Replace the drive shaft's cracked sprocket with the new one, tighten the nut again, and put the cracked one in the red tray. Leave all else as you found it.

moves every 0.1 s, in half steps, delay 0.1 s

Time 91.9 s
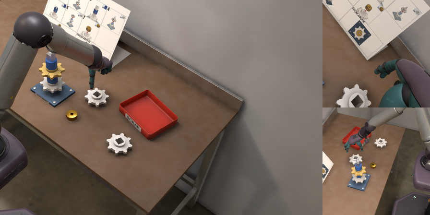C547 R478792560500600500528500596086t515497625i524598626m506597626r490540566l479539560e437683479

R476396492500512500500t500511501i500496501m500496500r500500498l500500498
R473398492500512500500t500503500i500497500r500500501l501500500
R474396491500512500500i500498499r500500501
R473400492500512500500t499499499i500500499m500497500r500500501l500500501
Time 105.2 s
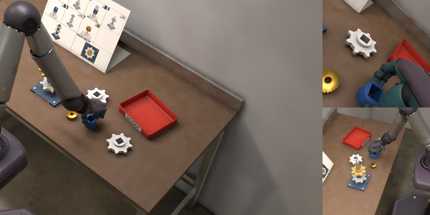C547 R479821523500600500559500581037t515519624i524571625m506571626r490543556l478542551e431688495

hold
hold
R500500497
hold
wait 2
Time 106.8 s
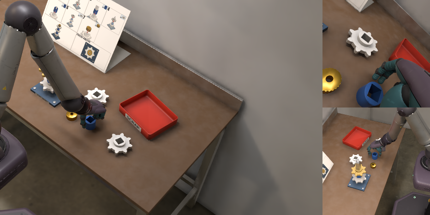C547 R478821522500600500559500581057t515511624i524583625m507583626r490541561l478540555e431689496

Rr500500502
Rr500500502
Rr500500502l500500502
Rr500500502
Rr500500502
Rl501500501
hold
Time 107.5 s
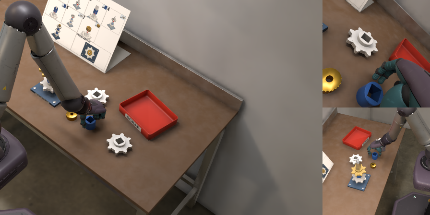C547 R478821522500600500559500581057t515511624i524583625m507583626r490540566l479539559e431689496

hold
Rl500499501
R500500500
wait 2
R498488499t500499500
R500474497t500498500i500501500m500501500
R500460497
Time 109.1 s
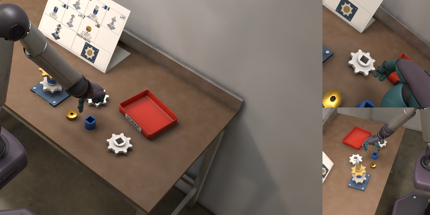C547 R473802532488599506551501586073t515503624i524591625m507591626r490540566l478539560e427679476

R456456572513476532500t500495500i500505500m500505500
R454456573513476532500t500495500i500505500m500505500
R455454576513476532500t500495500i500505500m500505500
R453454575514476531500t500495500i500505500m500505500
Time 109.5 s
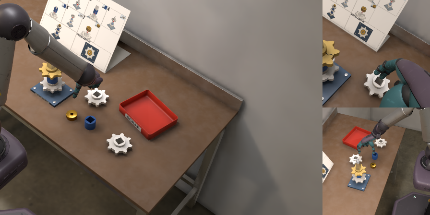C547 R465795545469595510538503592086t515496624i524598625m507597626r490540566l478539560e428680478

R450456572514476531500t500495500i499504500m500505500
R445464566514480528500i499503500
R440476560510484523500t500498500
R437490547508490516500i500501500
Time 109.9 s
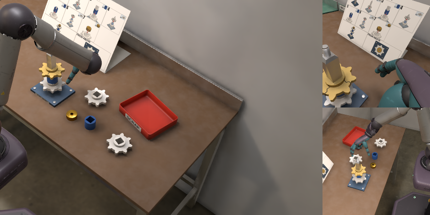C547 R455788558452587512525501597096t515491624i523603625m507602626r490540566l478539560e431682481

R433500535504494508500m500501500
R432506524
R437508517e478496506
R446510512
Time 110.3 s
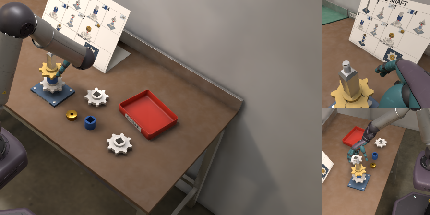C547 R445789562450586512523500597096t515491624i523603625m507603626r490540566l478539560e429682483

R454510508
R464508508
R471504505
R476504505
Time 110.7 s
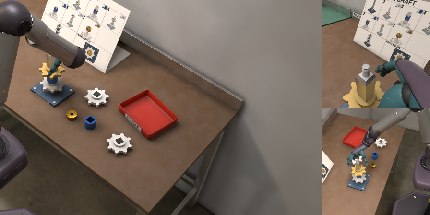C547 R438791564450586512524500597096t515491624i523603625m507603626r490540566l478539560e427681484

R479502501
R484502501
hold
R497500498
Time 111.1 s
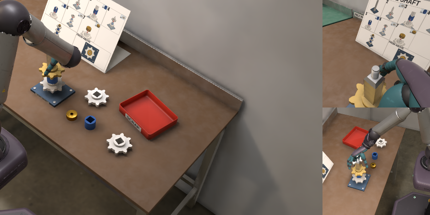C547 R435791564450586512524500597096t515491624i523603625m507603626r490540566l478539560e426681484

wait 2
R501504498
R501510498
R501516498
R501516496t500501500i500499500m500499499
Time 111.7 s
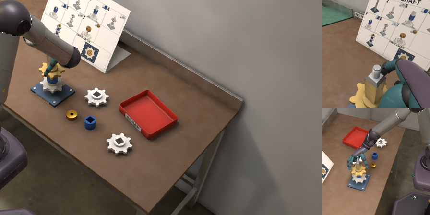C547 R435793565450586512523500597096t515491624i523603625m507603626r490540566l478539560e427682485

R501516496
R501516496t500502501m499500500
R502516497t500500501
R501516498i500499500m500499500
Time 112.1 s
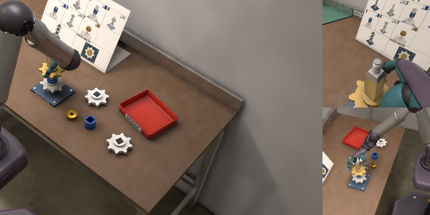C547 R435795564450586512523500597095t515492624i523602625m506602625r490540566l478539560e429683486

R501516498m500499500
R501514498
R501510498
hold
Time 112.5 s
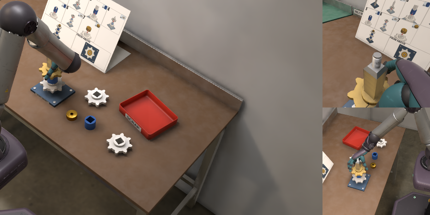C547 R436798564450586512524500597094t515492624i523601625m506602625r490540566l478539560e430684488

hold
Rt500504500i500495500m500495500
hold
Ri500495500m500495500
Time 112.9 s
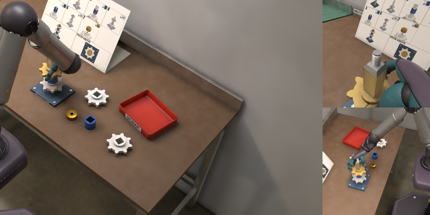C547 R436799564450586512524500597090t515494624i523598625m506599625r490540566l478539560e430684488

Rt500498501i500495500m500495500
Rt500496500i500495500m500495500
Ri500495500m500495500
Rt500504500i500499500m500499500
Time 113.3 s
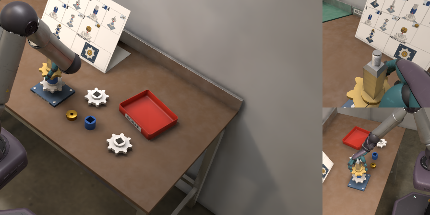C547 R436799565450586512524500597086t515492624i523592625m506594625r490540566l478539560e430684488

Rt500512502i500496501m500496500r500500498l500501498
Rt500518502i500493501m500493500r500500497l501500497
Rt500516502i500492501m500492500l501501497
Ri500491500m500490499r500500497l501501497
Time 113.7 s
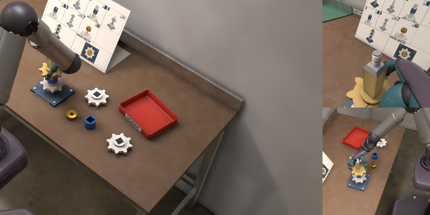C547 R436799564450586512524500597077t516501626i523591626m506593625r490540564l479539558e430684488

Ri500491500r500500497
Rl500500498
Rr500500497l500500498
Rl500500498
hold
Rr500501498l500501498
R498498496
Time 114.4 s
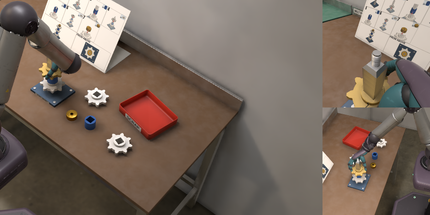C547 R436799564450586512524501597076t516501626i523590625m507593625r490541558l478541552e430684488

R499496494
R499492494r499501498l500501499
R501490496
R500488497
R500488497r500502499
R501484496
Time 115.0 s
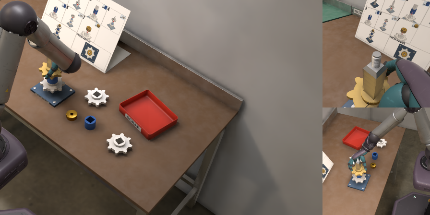C547 R436798564450586512524501597076t515501626i522590625m507593625r490542556l478542551e429684487

R501480496
R501476496
R501474496
R501474496
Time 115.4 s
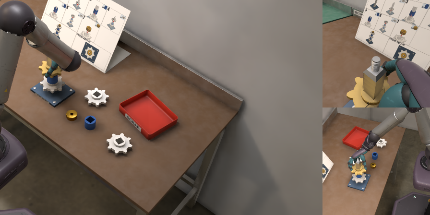C547 R436795564450586512524501597076t516501626i522590625m507593625r490543556l478542551e428682485

R502474497
R502478497
hold
hold
